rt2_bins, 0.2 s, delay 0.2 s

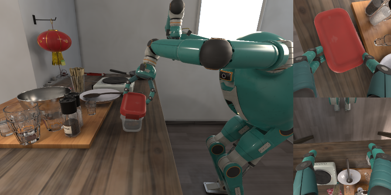R 438 -24 260, 0 0 -100, 0 100 0, 126, tips 0 -75 146, 12 74 147, -12 74 147. L 624 208 107, 33 36 -87, 91 -37 19, 90, tips 0 57 146, 12 -54 147, -12 -46 147. Camera 593 879 345, -1 -94 -34, -100 1 1

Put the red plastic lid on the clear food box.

0 128 128 128 128 128 128 0 128 128 128 128 128 128 128 128 128 128 128 124 132 128 128 102 128 128 128 128 128 128 128 128 128
